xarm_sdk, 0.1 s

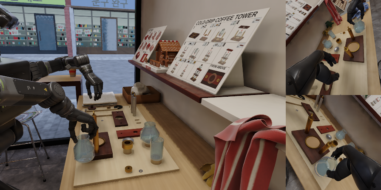R 408 -95 911, 0 0 -100, 77 64 0, 43, tips 16 17 124, 24 75 125, 6 74 125, -10 41 57, -22 41 51. L 361 252 973, 0 0 -100, -82 57 0, 30, tips 15 -24 124, 24 -70 125, 6 -69 125, -10 -40 66, -22 -39 60. Base. Camera 642 -770 1281, 0 96 -27, 100 1 2
right.set_servo_cartesian([407.7, -94.6, 911.1, 179.8, 0.2, 130.0])
right.set_gripper_position(378)
right.move_thumb(15.7, 16.9, 124.4)
right.move_index(23.7, 74.9, 125.4)
right.move_middle(6.2, 74.3, 125.2)
right.move_ring(-10.0, 41.0, 56.9)
right.move_little(-21.7, 41.2, 51.3)
left.set_servo_cartesian([361.4, 252.5, 973.4, -179.8, 0.0, -125.0])
left.set_gripper_position(270)
left.move_thumb(15.3, -23.8, 124.1)
left.move_index(24.1, -69.6, 125.4)
left.move_middle(6.4, -69.1, 125.4)
left.move_ring(-9.9, -40.3, 66.1)
left.move_little(-21.7, -38.8, 59.6)
base.move(0.0, 0.0, 0.0)

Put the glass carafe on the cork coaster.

right.set_servo_cartesian([367.1, -47.9, 922.4, 180.0, 0.2, 130.1])
right.set_gripper_position(246)
right.move_thumb(17.0, 35.2, 121.3)
right.move_index(22.6, 65.1, 123.7)
right.move_middle(6.0, 65.3, 122.5)
right.move_ring(-10.5, 41.4, 56.5)
right.move_little(-21.3, 41.1, 51.2)
left.set_servo_cartesian([361.0, 252.5, 973.6, -179.8, 0.0, -125.0])
left.set_gripper_position(265)
left.move_thumb(16.0, -23.5, 124.0)
left.move_middle(6.4, -69.2, 125.3)
left.move_ring(-9.9, -40.4, 66.2)
left.move_little(-21.5, -38.7, 59.5)
base.move(0.0, 0.1, 0.0)
